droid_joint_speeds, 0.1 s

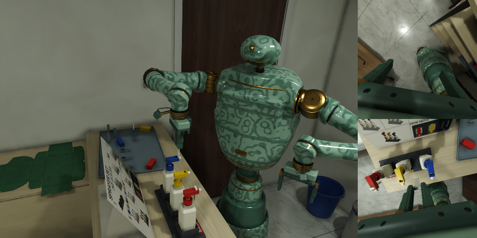R joints 107 35 -93 101 138 -113 139, 456 -149 1151, -1 0 -100, -59 -81 1, 18. L joints 45 74 -60 144 103 -109 101, 270 282 991, 0 0 -100, 0 -100 0, 110. Torso joints 406. Base. Camera 1215 376 1694, -74 -52 -42, -58 82 1

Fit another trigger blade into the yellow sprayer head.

[-0.07, -0.54, 0.04, -0.60, -0.04, -0.02, -0.05, 1.00, 0.00, 0.00, 0.00, 0.00, 0.00, 0.00, 0.00, 0.00, 0.000, 0.000, 0.000, 0.00]
